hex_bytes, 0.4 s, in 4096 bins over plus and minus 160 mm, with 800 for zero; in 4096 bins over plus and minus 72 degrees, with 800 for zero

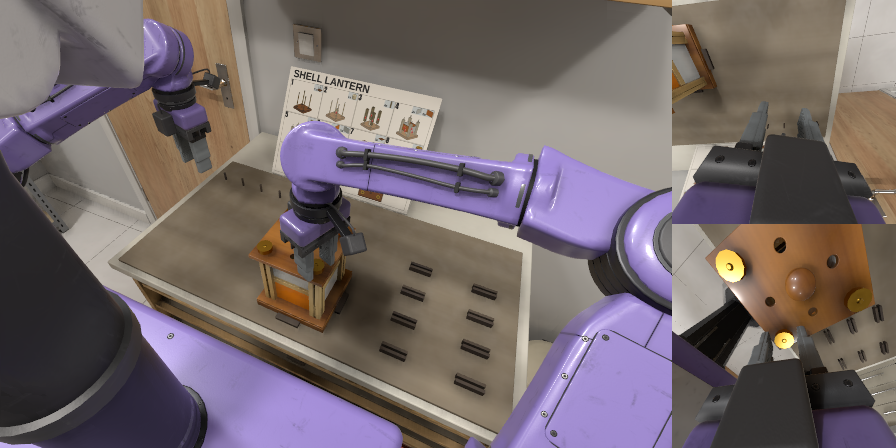R -17 439 342, 0 100 0, 71 0 70, 37. L -273 409 578, 0 100 0, -77 0 64, 44. Base. Camera 626, 2 71 70, 100 -3 0

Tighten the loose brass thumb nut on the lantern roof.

8068028018087FE29F9BF80080080080080080087B800800800
